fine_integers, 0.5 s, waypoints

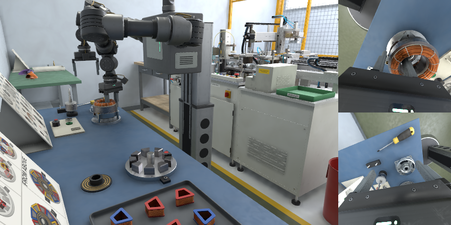R 440 -270 199, 0 0 -100, -100 0 0, 110. L 366 0 66, 1 0 -100, 89 46 0, 42. Base. Camera 595 1175 390, -40 -87 -30, -91 42 -1
44004,-27042,19910,22173,-22209,28,11000,36593,18,6631,16330,26761,11,4186,0,0,0

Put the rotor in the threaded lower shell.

44826,-26116,19715,22077,-22308,27,7000,36465,-8,8007,16321,26717,113,4975,7,0,4
